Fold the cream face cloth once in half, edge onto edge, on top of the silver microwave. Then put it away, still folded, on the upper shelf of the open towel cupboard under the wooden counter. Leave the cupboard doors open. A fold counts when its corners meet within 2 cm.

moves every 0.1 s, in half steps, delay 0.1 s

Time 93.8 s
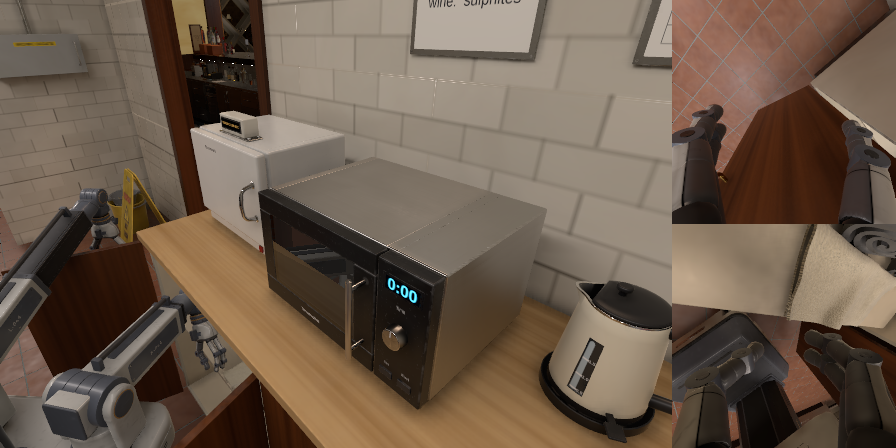C527 R393739468526586456577454457044t500469645i512530647m488530647e372684470 L283687555500600500600500493126t500575645i512426647m488426647e281634531

R496482496502520470500
R496482498502520472500
R496484498502520476500
R496488498502516482500
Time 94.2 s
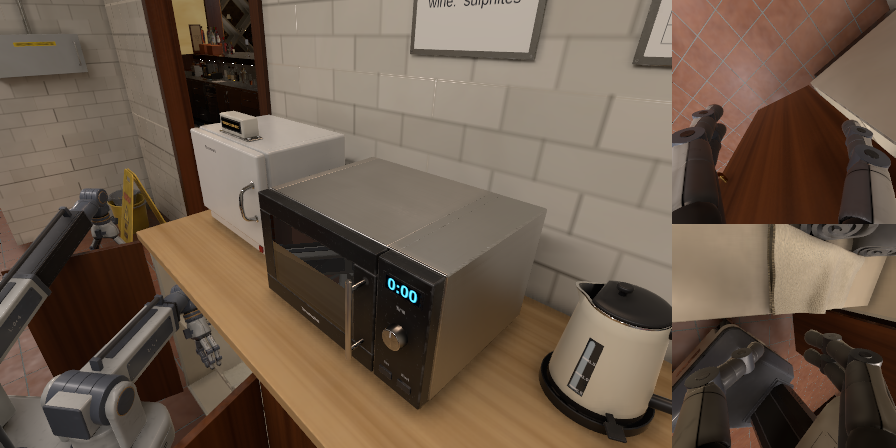C527 R392736468537580452559440446044t500469645i512530647m488530647e366684472 L283687555500600500600500493126t500575645i512426647m488426647e281634531

R498490498502510488500
R498494498500504494500
hold
hold
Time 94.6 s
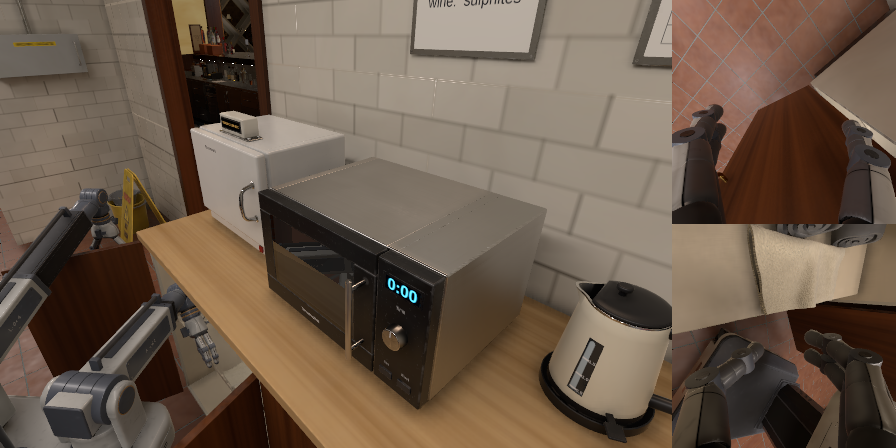C527 R392734467540577450551436442044t500469645i512530647m488530647e365684473 L283687555500600500600500493126t500575645i512426647m488426647e281634531

hold
R514500494500502502500
R530504488500502504500
R550510480502504508500
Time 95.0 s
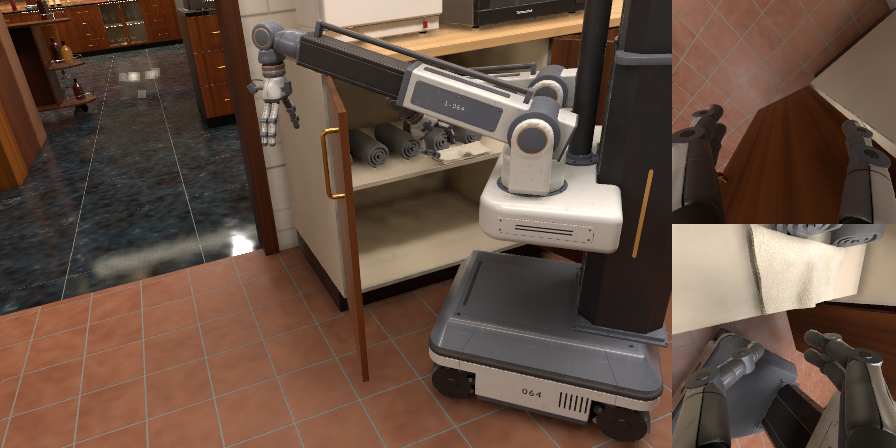C526 R578639655561577519573437527044t500469645i512530647m488530647e564589633 L457592582500600500542500591126t500575645i512426647m488426647e479539572

R545512551491506505500
R552514557490506506500
R554516556490506506500
R553516548490506506500
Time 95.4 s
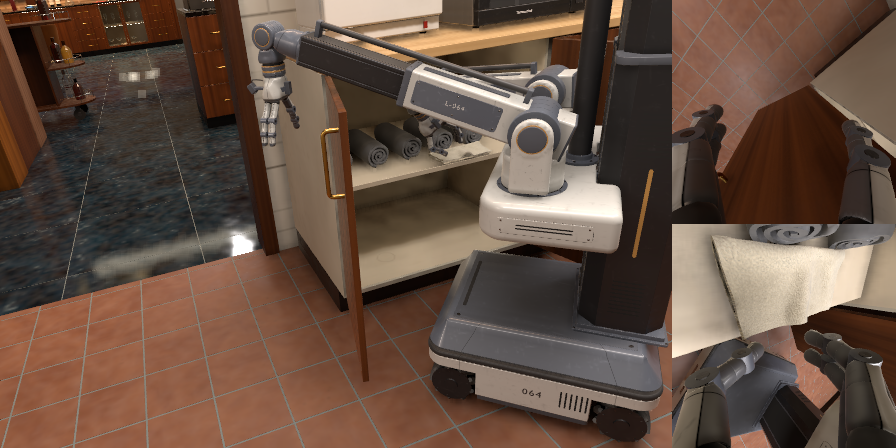C526 R588642665558581511576442528044t500469645i512530647m488530647e574590645 L457592582500600500542500591126t500575645i512426647m488426647e478539572

R552516540490504506500
R551516532490504506500
R549514526491504505500
R547506521493504503500
